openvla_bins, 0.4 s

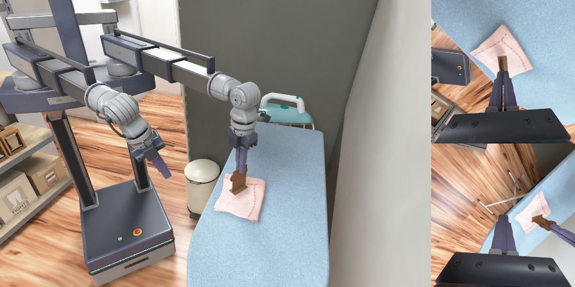R -143 88 745, 30 70 65, 84 -52 16, 0. L 77 76 787, 0 83 56, 63 43 -64, 2. Camera 1509, 0 -83 -56

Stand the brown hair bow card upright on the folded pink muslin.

128 132 130 128 128 128 0 128 132 130 128 128 128 14
